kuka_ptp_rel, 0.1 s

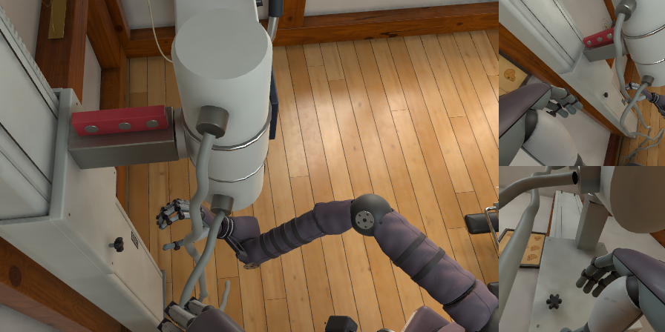R joints 8 77 24 77 -60 -84 28, 775 78 990, 43 89 16, 30 -31 91, 60, tips 15 4 140, 21 80 140, 4 79 141, -12 80 136, -27 83 121. L joints -40 7 5 48 -40 104 20, 440 215 1462, 0 0 -100, -100 0 0, 114, tips 15 24 137, 21 -109 141, 4 -109 140, -13 -110 136, -28 -111 118. Torso joints 472. Camera 377 258 2114, 28 -36 -89, -78 -63 1

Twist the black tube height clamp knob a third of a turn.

R: PTP_REL {A1 1.33, A2 0.38, A3 -0.94, A4 0.73, A5 -1.09, A6 -1.58, A7 0.09}
